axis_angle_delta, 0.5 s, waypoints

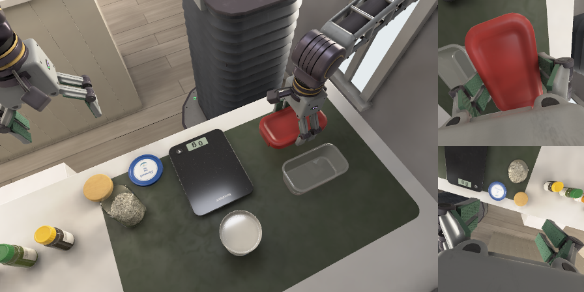R 439 -575 303, 0 0 -100, 0 -100 0, 112. L 532 -99 96, -1 0 -100, -100 0 1, 97. Camera 824 -425 712, -45 18 -88, 42 91 -4

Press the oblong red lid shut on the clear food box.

right position: 0.0 0.0 0.0
left position: 3.4 0.1 0.0; rotation: -0.26 -0.73 0.64 0.3; gripper: 8.4
